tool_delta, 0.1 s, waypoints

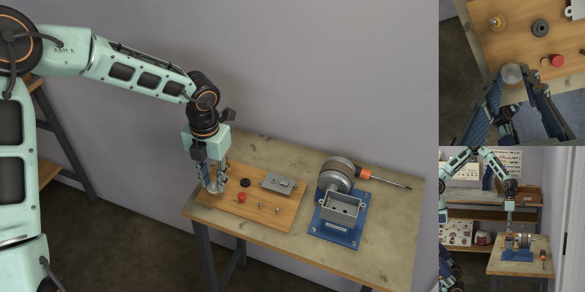R -71 726 593, 1 100 0, 90 -1 -43, 32. Base. Camera 773, -5 71 70, 100 8 0

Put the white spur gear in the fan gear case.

R500500500501501500468 B500500500
